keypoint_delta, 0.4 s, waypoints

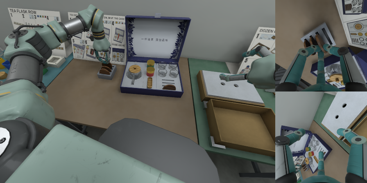R 376 269 301, 16 63 76, -16 78 -61, 95, tips 0 -56 147, 49 28 147, -48 28 147. L -199 423 561, -1 100 -3, 21 3 98, 4, tips 0 15 147, 6 -5 146, -7 -5 146. Base. Head 22 52. Camera 518, 0 80 61, 100 0 0

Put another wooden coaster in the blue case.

R500500500501497503500504497t500500501i500500500m500500500 L505441497498500496500500505t500493497i494506496m507505496 B500500500 E501500
